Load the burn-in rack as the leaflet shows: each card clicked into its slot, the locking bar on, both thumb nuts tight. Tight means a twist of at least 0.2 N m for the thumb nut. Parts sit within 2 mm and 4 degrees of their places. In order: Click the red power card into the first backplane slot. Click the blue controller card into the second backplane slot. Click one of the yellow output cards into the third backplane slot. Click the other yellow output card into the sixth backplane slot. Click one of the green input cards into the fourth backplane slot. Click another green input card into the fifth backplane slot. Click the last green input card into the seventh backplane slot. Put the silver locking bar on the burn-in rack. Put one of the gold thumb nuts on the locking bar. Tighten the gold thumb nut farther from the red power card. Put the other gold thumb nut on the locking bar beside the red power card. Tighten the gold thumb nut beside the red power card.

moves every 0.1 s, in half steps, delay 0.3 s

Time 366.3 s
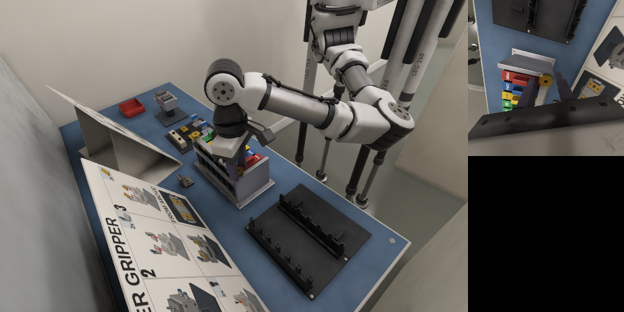C543 R490604345500600499464500407038e572584353

R502500500500494500500
hold
R500500500
hold
hold
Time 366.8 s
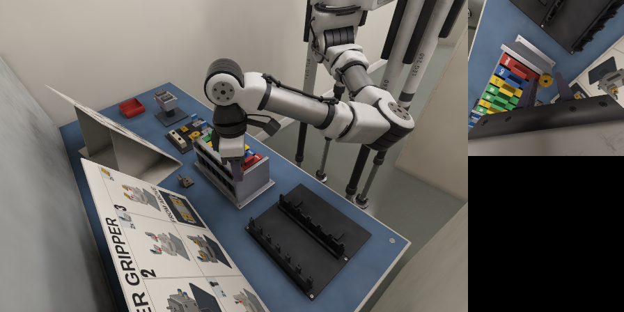C543 R490604345500600499497499400038e572584353

hold
R500500500500500500462
hold
hold
hold
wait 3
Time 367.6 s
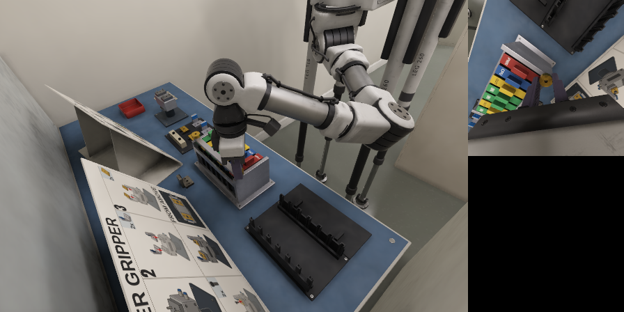C543 R490604345500600499497499400024e572584353

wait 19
R500500500500506500500
R500500500500514500500
R500500500500522500500
R500500500500520500500
R500500500500514500500
R500500500500512500500
R500500500500510500500
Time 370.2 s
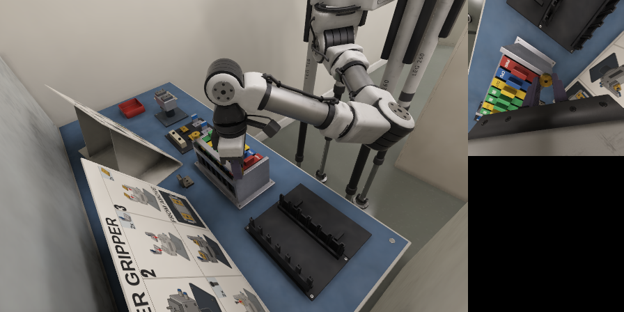C543 R490604345500600499490500401024e572583353

R500500500500510500500
R500500500500510500500
R500500500500508500500
R500500500500508500500
R500500500500510500500
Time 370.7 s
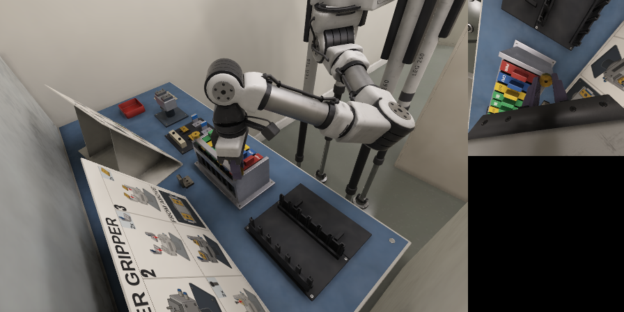C543 R490604345500600499480500402024e572583353

R500500500500498500500
hold
hold
hold
hold
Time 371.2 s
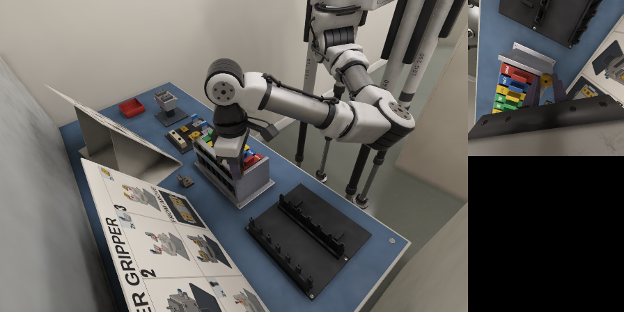C543 R490604345500600499476500403024e572583353

R500500500500500500515
R500500500500500500514
hold
hold
hold
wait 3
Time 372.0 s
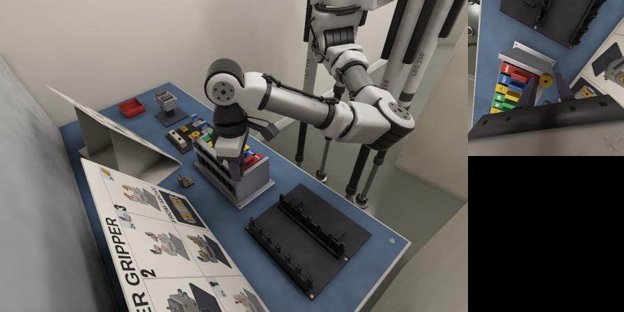C543 R490604345500600499478500403038e572583353

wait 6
R500496500500500500508
R500488500e504478496
R500476500e509456495
R500464500e511442495
R502450500500496500500e513426495
R506444499500490500500e518414498
R523440496500480500500e534410506
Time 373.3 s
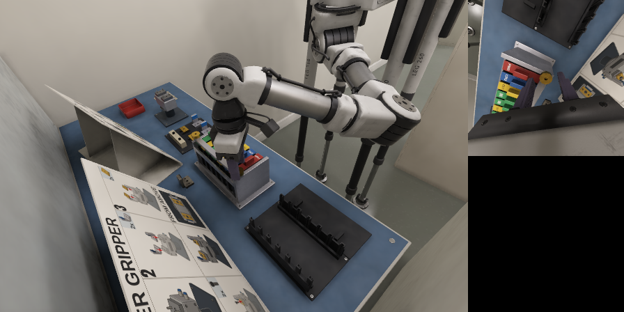C543 R490600345500600499478499403046e573579352

R539440496500474502500e551408511
R555454496502472502500e564418519
R561458494502472500500e571416528
R569468495502472500500e571434532
R569468497500472500500
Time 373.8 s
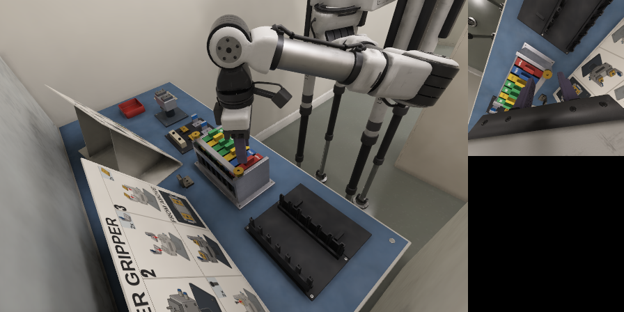C543 R496586345500600499493499400046e580558353

R565470497500474500500
R559474496500476500500e550486521
R551478497502480500500
R540482498500486500500
R526486497500490500500
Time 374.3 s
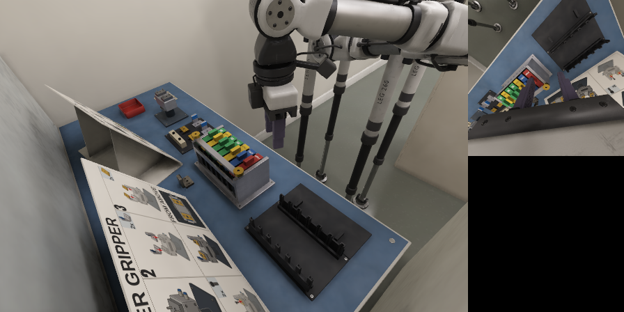C543 R513577344500600500517500402046e597544360

R514492497
R506498499
hold
R500500500500498500500
hold
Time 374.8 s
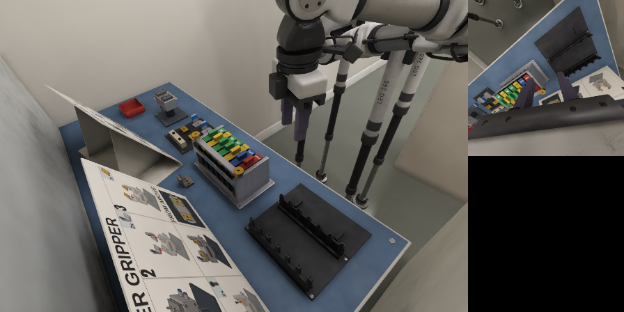C543 R521574343499600500527500404046e605542364

hold
hold
hold
hold
hold
hold
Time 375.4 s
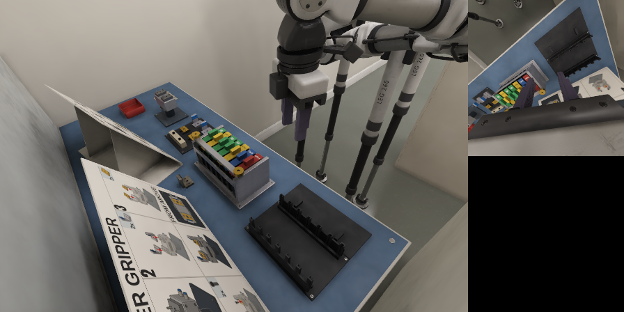C543 R521574343499600500528500404046e605542364

hold
hold
hold
hold
hold
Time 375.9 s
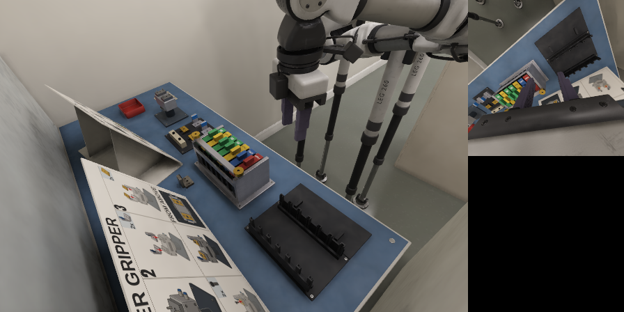C543 R521574343499600500528500404046e605542364

done
